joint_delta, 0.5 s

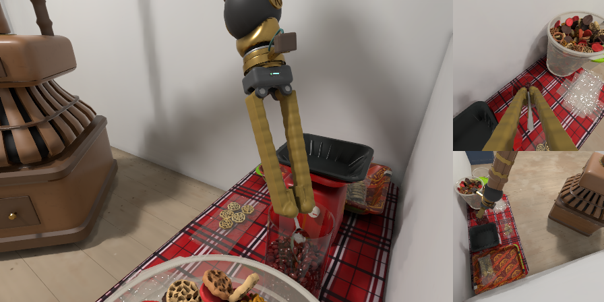R joints -54 63 89 -78 21 -64, 738 799 176, 50 10 -86, 20 -98 0, 5. Camera 1043 641 426, -89 15 -43, 17 98 -1

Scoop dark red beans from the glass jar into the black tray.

R473498575120612875495
